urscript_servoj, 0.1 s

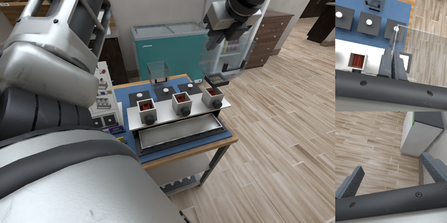R joints 124 76 -82 131 -114 102 -136, 414 -356 462, 77 -36 -53, -18 -92 36, 110. L joints 127 37 -110 99 86 -104 -64, 488 258 372, 30 51 -81, 88 -47 4, 3. Torso joints 487. Base. Head 45 46. Camera 97 57 512, 49 49 -72, 71 -71 0
servoj([2.1668, 1.3203, -1.4268, 2.2848, -1.9887, 1.7721, -2.3775]) # right
rq_move(0) # right
servoj([2.2193, 0.6382, -1.9281, 1.7337, 1.5021, -1.8187, -1.1187]) # left
rq_move(249) # left
set_torso([0.487])
set_base([0.000, 0.000, 0.0000])
set_head([0.7850, 0.8021])

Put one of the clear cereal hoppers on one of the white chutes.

servoj([2.2787, 0.5957, -1.9950, 1.7829, 1.5848, -1.7966, -1.0591]) # left
rq_move(255) # left
set_base([0.000, 0.000, 0.0002])
